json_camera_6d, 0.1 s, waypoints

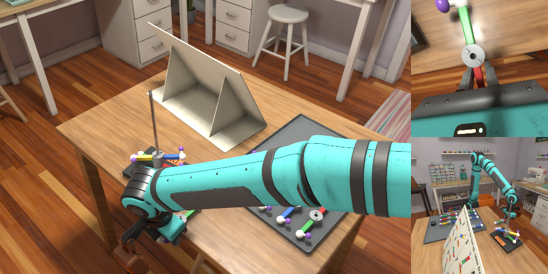R -85 250 912, 15 62 77, 74 44 -50, 24. Camera 1524, 0 -75 -66
{"arm": {"position": [-0.085, 0.250, 0.912], "rotation": [0.650, -0.650, 0.394, 0.745, 0.441, -0.501], "gripper": 0.024}}

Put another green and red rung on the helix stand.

{"arm": {"position": [-0.087, 0.235, 0.898], "rotation": [0.644, -0.685, 0.340, 0.739, 0.442, -0.508], "gripper": 0.024}}
